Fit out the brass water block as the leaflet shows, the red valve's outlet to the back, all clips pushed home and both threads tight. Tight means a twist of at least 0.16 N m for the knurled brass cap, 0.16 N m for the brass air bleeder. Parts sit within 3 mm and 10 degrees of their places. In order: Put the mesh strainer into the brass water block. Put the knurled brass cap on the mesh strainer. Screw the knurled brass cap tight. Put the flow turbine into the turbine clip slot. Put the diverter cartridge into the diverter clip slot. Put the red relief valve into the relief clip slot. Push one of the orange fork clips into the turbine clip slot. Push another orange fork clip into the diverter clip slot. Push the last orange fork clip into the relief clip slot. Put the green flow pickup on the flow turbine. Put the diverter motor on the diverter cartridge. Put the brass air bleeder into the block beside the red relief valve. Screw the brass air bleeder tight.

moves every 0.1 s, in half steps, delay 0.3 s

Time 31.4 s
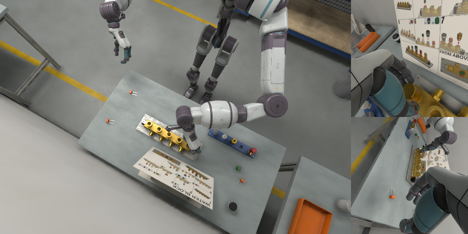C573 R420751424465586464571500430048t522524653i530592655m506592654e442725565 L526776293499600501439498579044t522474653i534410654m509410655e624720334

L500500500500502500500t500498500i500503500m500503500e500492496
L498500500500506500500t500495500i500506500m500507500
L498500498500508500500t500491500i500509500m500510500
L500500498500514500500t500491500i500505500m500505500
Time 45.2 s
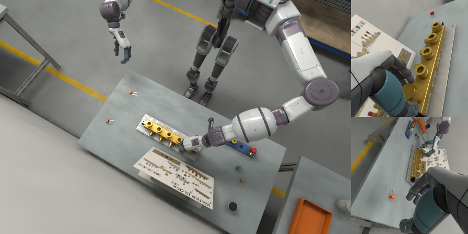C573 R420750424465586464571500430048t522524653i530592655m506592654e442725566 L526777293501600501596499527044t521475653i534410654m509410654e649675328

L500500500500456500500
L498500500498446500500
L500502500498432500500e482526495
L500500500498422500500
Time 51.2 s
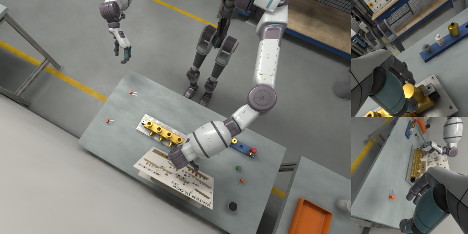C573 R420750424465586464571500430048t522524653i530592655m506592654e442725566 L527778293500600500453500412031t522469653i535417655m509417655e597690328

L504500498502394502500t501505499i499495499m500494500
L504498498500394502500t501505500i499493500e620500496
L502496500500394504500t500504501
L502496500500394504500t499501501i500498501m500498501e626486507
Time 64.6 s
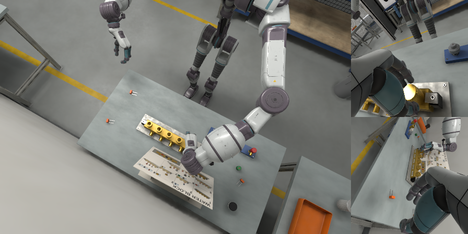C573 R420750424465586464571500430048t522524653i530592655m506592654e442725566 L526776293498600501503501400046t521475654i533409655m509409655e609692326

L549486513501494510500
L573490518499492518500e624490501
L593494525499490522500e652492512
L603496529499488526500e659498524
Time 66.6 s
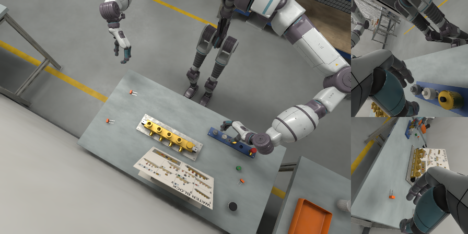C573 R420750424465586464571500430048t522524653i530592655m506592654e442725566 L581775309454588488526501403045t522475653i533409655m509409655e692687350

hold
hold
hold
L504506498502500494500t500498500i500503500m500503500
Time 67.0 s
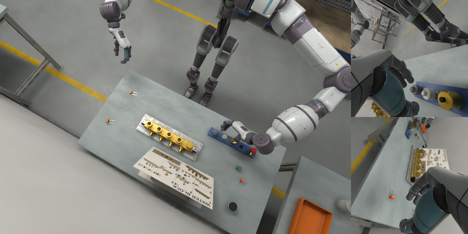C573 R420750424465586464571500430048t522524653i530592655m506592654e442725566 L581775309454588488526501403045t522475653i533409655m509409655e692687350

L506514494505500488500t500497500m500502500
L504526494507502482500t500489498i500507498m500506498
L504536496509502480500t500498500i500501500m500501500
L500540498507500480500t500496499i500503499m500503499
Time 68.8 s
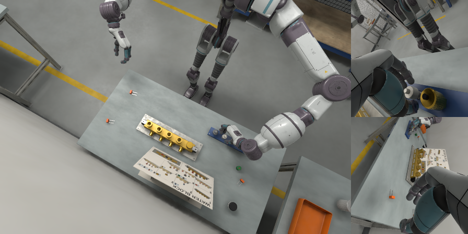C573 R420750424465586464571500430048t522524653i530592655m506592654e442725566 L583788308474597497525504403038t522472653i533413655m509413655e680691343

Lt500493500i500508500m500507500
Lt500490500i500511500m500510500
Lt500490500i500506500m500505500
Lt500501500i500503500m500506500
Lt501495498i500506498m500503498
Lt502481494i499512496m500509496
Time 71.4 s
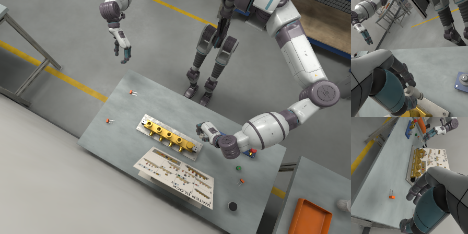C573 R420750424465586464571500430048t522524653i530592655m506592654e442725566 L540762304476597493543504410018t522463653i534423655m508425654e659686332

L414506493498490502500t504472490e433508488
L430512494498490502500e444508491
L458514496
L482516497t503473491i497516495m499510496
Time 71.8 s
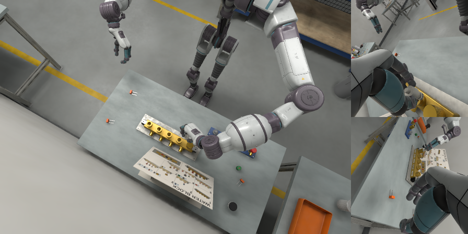C573 R420750424465586464571500430048t522524653i530592655m506592654e442725566 L519762302477597491551504414018t522462653i534423655m509425654e642687328

L498512498500498500500
Lt502479494i498513496m500507497
Lt502482495i498512496m500506498
hold
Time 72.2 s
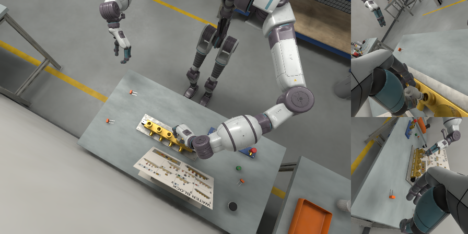C573 R420750424465586464571500430048t522524653i530592655m506592654e442725566 L511765301477597489554504416018t522462653i534423655m509425654e633689326

Lt502482495
L500504500502500498500
L500508498506500496500
L500512498506502496500
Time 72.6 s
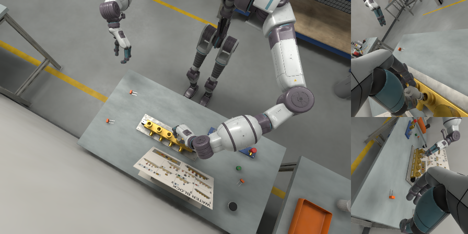C573 R420750424465586464571500430048t522524653i530592655m506592654e442725566 L511766301477597489555504416019t522463653i534423655m509424654e633689326

L500512498504500496500
L500512500
L500510500
L500512500
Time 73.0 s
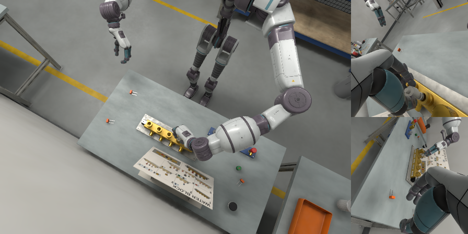C573 R420750424465586464571500430048t522524653i530592655m506592654e442725566 L511767301479598493554505416019t522463653i534423655m509424654e631690326

L500510500
L500512500
L500510500
L500512500
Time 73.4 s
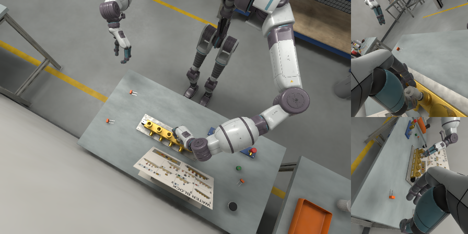C573 R420750424465586464571500430048t522524653i530592655m506592654e442725566 L511770301480598493555505417019t522463653i534423655m509424654e630692326

L500514500t503478493i497513495m500507496
L500518500t503475492i497515495m500509496
L500520500t504472490i497517494m500510495
L500516500t504469489i497518494m499511496
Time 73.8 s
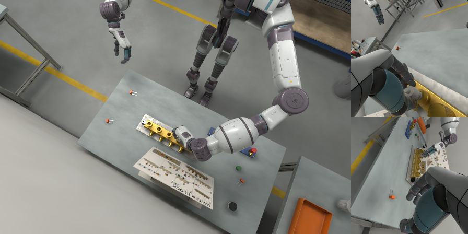C573 R420750424465586464571500430048t522524653i530592655m506592654e442725566 L511771301480598493555505417019t521463653i534423655m509424654e630693326

L500518500t504468488i497519493m499512495
L500522500
L500524500e492504498
L498528500i498518494m500514494
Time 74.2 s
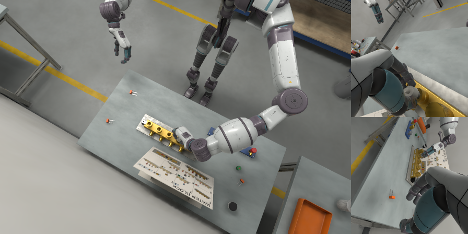C573 R420750424465586464571500430048t522524653i530592655m506592654e442725566 L511773301480598493555505417018t521462653i533423655m508425654e630694327

L498528498
L500524500t504470489i498517494m500513494
L500524500
L500526500
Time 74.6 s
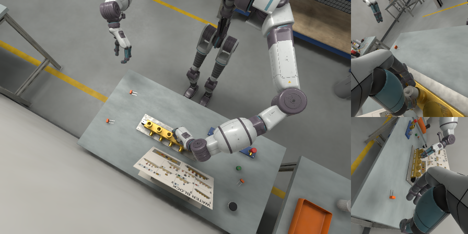C573 R420751424465586464571500430048t522524653i530592655m506592654e442725566 L511776301480598493555505417018t521462653i534423655m509425654e629694327

Lt503471490i497516495m499512495
L502524500502502498500
hold
L500524500
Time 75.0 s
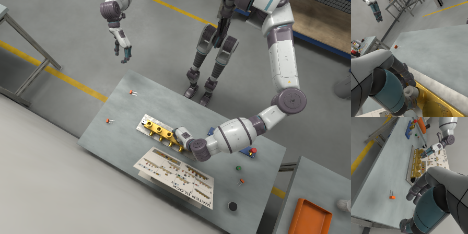C573 R420750425465586464571500430048t522524653i530592655m506592654e442725566 L511776301479598493555505417018t521462652i535423654m509425653e629695327

Lt503478493i497512496m499509496
L500516500t501492498i499504499m500503499
L500508500t500501500i501500500m501500500
L500504498i501499500m501499500
L500500498i500499500m500499500
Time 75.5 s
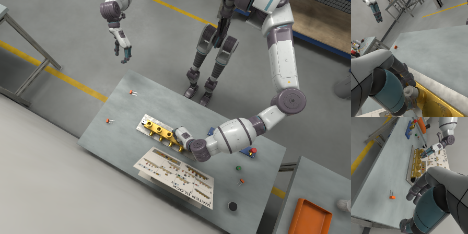C573 R420751425465586464571500430048t522524653i530592655m506592654e442725566 L511776301480598493555506417018t521462652i534423655m508425653e629695327

Lt501500500i499499500m500499500
Lt500502500i499497500m500497500
Lt500506500i499492499m500493500
L500500500t500506500i499492499m500491500
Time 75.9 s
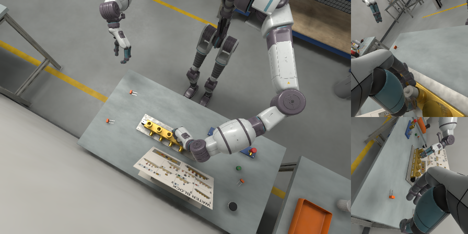C573 R420750424465586464571500430048t522524653i530592655m506592654e442725566 L511776301480598494554506416022t521465653i535421655m509423654e629695327

Lt501503501i499496500m500495501
L500500500m500498501
L500482502t500504500i500497500m500496500
L502462502t500504500m500496500e508478496
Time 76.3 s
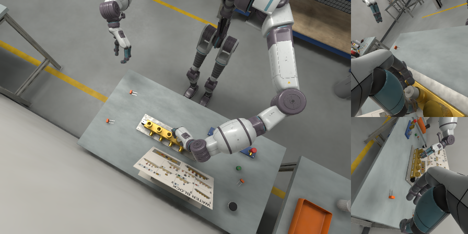C573 R420750424465586464571500430048t522524653i530592655m506592654e442725566 L511775301480598493555506416036t521470653i534413654m509415654e629695327

L508460502i500497500e518474499
L520472507498498502500
L545486512496494504500
L573496518494490508500
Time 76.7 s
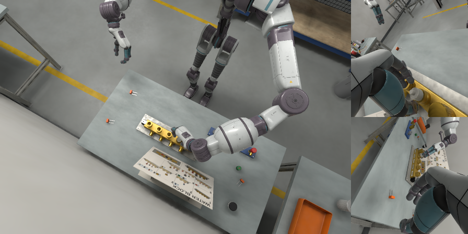C573 R420750424465586464571500430048t522524653i530592655m506592654e442725566 L511770301480598493555505416042t521473653i534411654m509411654e630692326

L597506525491486510500e627490529
L607510530489486511500e636488537
L609510530489486511500e636490547
L608518532489486511500e629494555
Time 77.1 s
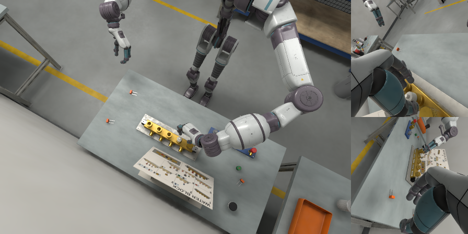C573 R419750424465586464571500430048t522524653i530592655m506592654e442725566 L523767304477597488559504419043t521474653i533410655m509410654e643689328

L605516528489486511500e623490563
L607524530489486509500e613490566
L603528529490488507500
L593530527490490507500
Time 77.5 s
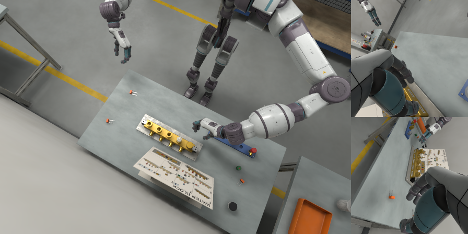C573 R420750424465586464571500430048t522524653i530592655m506592654e442725566 L545769310471593476568502426043t521474653i533410655m509410654e672687338

L565530517492492506500
L540530510496494504500
L516520505
L504508500
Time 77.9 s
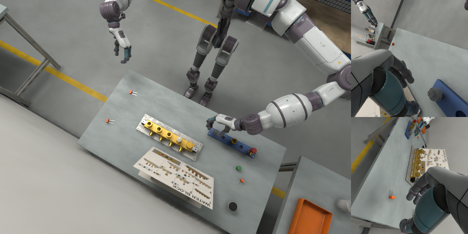C573 R420750424465586464571500430048t522524653i530592655m506592654e442725566 L566775316468588466574500433043t521474653i533410655m509410654e695685352

hold
hold
hold
hold
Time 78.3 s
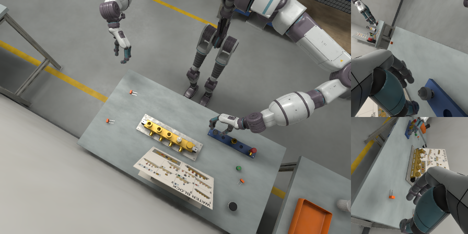C573 R420750424465586464571500430048t522524653i530592655m506592654e442725566 L569778317468588464575501434043t521474653i533410655m509410654e699684356

L498508498506500494500
L496514496513500491500
L496522496517500487500
L496530494521502485500
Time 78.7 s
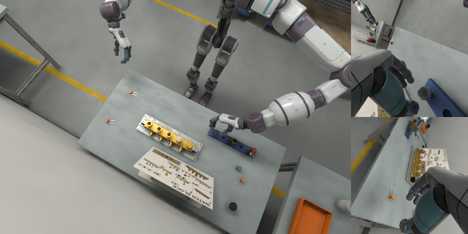C573 R420750424465586464571500430048t522524653i530592655m506592654e442725566 L570778317468588465575501434043t521474653i533410655m509410654e699684356

L496534496521502485500
L498534496519500485500
L498528498515500487500e467506476
L498520500510500493500
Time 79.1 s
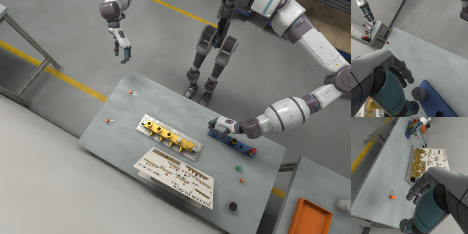C573 R420750424465586464571500430048t522524653i530592655m506592654e442725566 L569784316476594477575503433043t521474653i533410655m509410654e693687351

L500510498504500496500
L500504500502500498500
hold
hold
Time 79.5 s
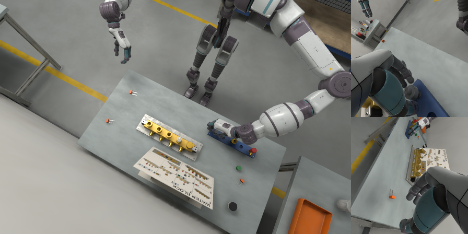C573 R420750424465586464571500430048t522524653i530592655m506592654e442725566 L569789316484598487575503434043t521474653i533410655m509410654e686689346

L500500500t500497500i500501500m500502500
Lt500493500i500505500m500505500
Lt500490500i500508500m500508500
Lt500490500i500510500m500510500
Lt500496500i500505500m500505500
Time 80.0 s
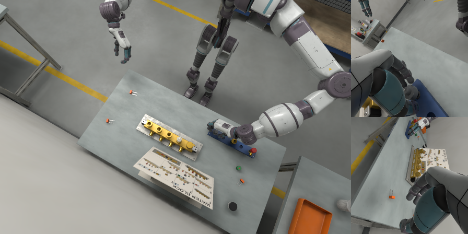C573 R420750424465586464571500430048t522524653i530592655m506592654e442725566 L569789316484598487575503434041t521473653i533411655m509411654e686689346

Lt500500499i500501500m500500499
Lt501486495i499505498m499505497
Lt503472491i498511496m499511495
Lt504464487i498517495m499516494
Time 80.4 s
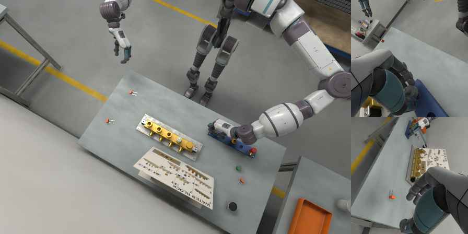C573 R420750424465586464571500430048t522524653i530592655m506592654e442725566 L569789316484598487575503434028t521466654i534418655m509419655e686689346

Li498517495m499516494
Li498518494m499517493
hold
hold
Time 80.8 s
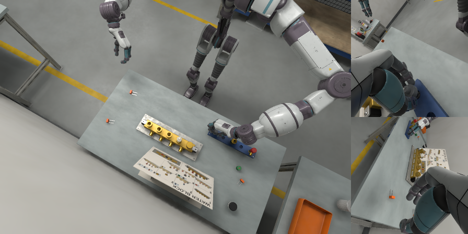C573 R420750424465586464571500430048t522524653i530592655m506592654e442725566 L569789316484598487575503434024t521463652i534418654m509419654e686689346

hold
L500480500
L498460500
L492450500
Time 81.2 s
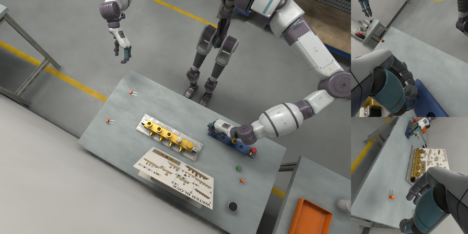C573 R420750424465586464571500430048t522524653i530592655m506592654e442725566 L569789316484598487575503434024t521463653i534419654m508419654e686689346

L478452501500502500500t504467487i497517495m500515494
L452456495500504500500
L426462492500506500500e448494465
L408470491500506498500e428498456
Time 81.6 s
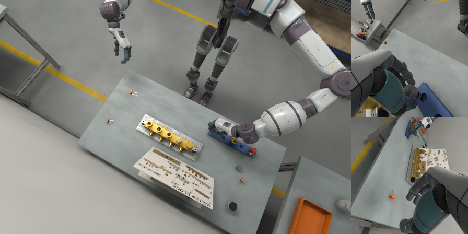C573 R420750424465586464571500430048t522524653i530592655m506592654e442725566 L568781316484598487575503434024t521463653i534419654m508419654e687687347

L400474491500508500500e422502458
L398480493500508500500t504468488e414506459
L400480493500506500500e412504461
L400480493500506500500e410504465
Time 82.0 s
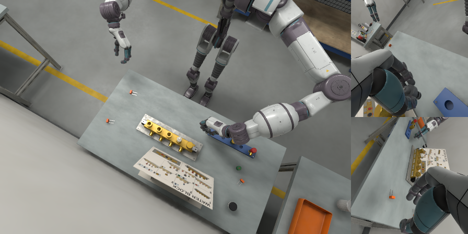C573 R420750424465586464571500430048t522524653i530592655m506592654e442725566 L552774314484598487572503430024t521463653i534418654m509419654e677686340

L400480491498508500500t503469489e409504469
L398478491498508502500e405502473
L398484493500508500500e403502477
L398482493500506500500e403502481
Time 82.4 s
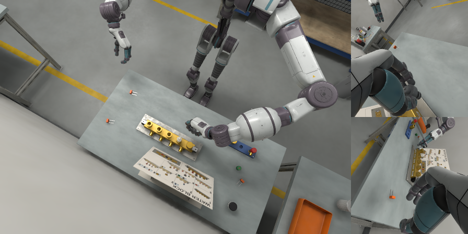C573 R420750424465586464571500430048t522524653i530592655m506592654e442725566 L530769313483598489568503427024t521463653i534418654m509419654e658688332

L402484493498506502500t503470489i498516495m499514495e405502487
L416492494498506502500e416504492
L436498495e432504496
L464514498500502500500t504470489e460510498
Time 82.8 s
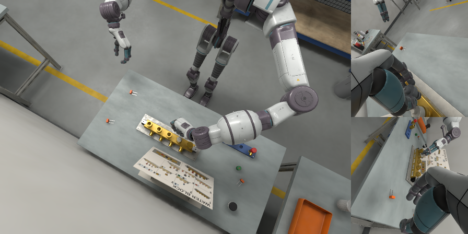C573 R420750424465586464571500430048t522524653i530592655m506592654e442725566 L508766311483598490564503423024t521463653i533419654m509419654e637688326

L484514499
L498512500
hold
hold
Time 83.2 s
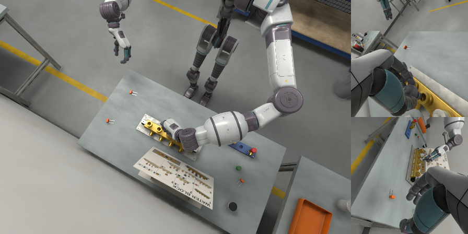C573 R420751424465586464571500430048t522524653i530592655m506592654e442725566 L496766310483598490561503421024t521463653i534418654m508419654e622689325

hold
hold
hold
L500502498
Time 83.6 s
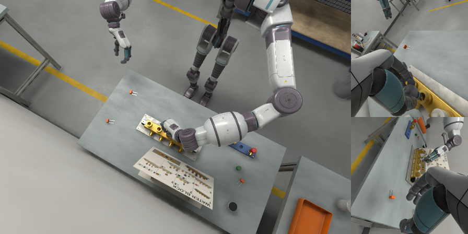C573 R420750424465586464571500430048t522524653i530592655m506592654e442725566 L496767310482598490561503421024t521463653i534418654m508419654e621690325

L500506498504500498500
L500510498506500498500
L500512498506500498500
L500512498
L500512500
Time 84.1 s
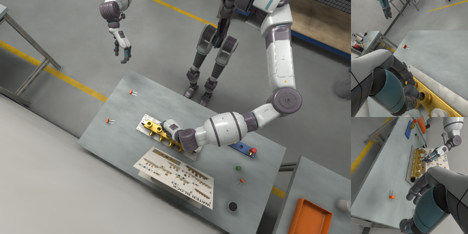C573 R420750424465586464571500430048t522524653i530592655m506592654e442725566 L496768309483598491561504421024t521463653i534418654m508419654e621691325

L500512500
L500512500
L500510498
L500510500
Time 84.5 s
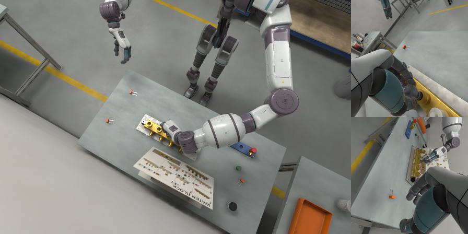C573 R420750424465586464571500430048t522524653i530592655m506592654e442725566 L496770309483598494561505421024t521463653i534418654m508419654e620693326

L500512500
L500514500
L500516500
L500518500
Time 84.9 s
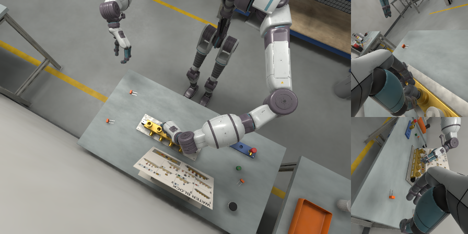C573 R420750424465586464571500430048t522524653i530592655m506592654e442725566 L496772309483598494561505421024t521463653i534418654m508419654e619694326

L500518498
L500516500e494502502
L500520500e492502502
L500524498e494508502
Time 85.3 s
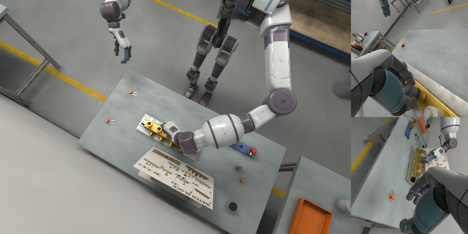C573 R420751424465586464571500430048t522524653i530592655m506592654e442725566 L496774309483598494561505421024t521463653i534418654m508419654e619695326

L500528500e496512500
L500530500t504469488m500515494
L500526498
L500522498
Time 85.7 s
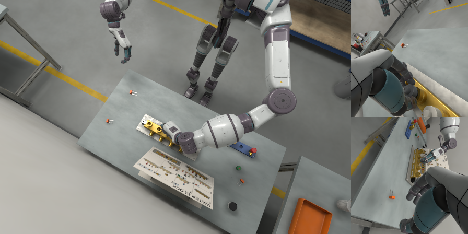C573 R420750425465586464571500430048t522524653i530592655m506592654e442725566 L496775309483598494561506421023t521463653i534419654m508419654e618695327

L500524498t505467488i498517495m499516494
Lt505466487
hold
Li497517495
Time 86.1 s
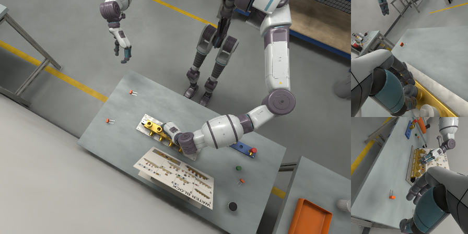C573 R420750425465586464571500430048t522524653i530592655m506592654e442725566 L496777309483598494561506421023t520463652i534419654m509419654e618696327

L500524500500502498500
hold
hold
L500516498t502482495i499509498m500508497
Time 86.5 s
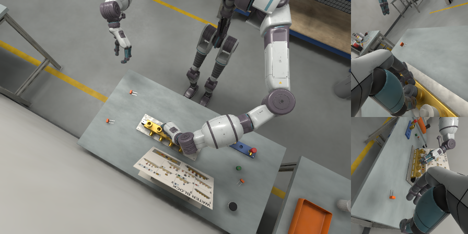C573 R420751425465586464571500430048t522524653i530592655m506592654e442725566 L496778309483598494562506421023t520463652i535419654m508420654e618697327

L500510498t500499500i500501500m500501500
L500506500t500501500i500499500m500499500
L500502500
Lt500500499i500499500m500499500
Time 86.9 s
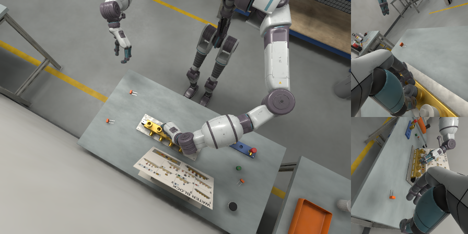C573 R420751425465586464571500430048t522524653i530592655m506592654e442725566 L496777309483598494561506421024t520463652i534418654m508419654e618697327

Li500499500m500499500
Lt500505500i500496500m500495500
Lt501508501i499494500m501493500
L500502500t501507501
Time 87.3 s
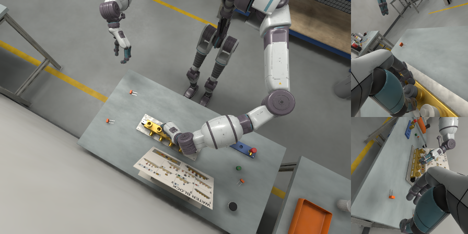C573 R420750424465586464571500430048t522524653i530592655m506592654e442725566 L496778309484598494561505421028t520465652i535416654m508418654e618696326

Lt501503501i499498500m501498500
L500504500i500501500
hold
hold
